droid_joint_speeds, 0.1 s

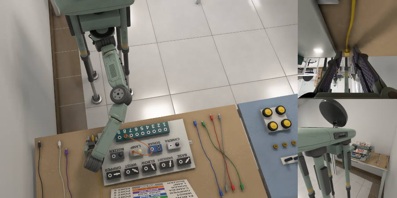R joints -9 91 109 52 49 109 -39, 708 -177 28, -68 1 -73, -4 -100 3, 27. Torso joints 611. Base. Camera 1141 -40 1533, -37 15 -92, 24 97 6

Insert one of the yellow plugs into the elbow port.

[0.00, 0.00, 0.00, 0.00, 0.00, 0.00, 0.00, 1.00, 0.000, 0.000, 0.000, 0.00]
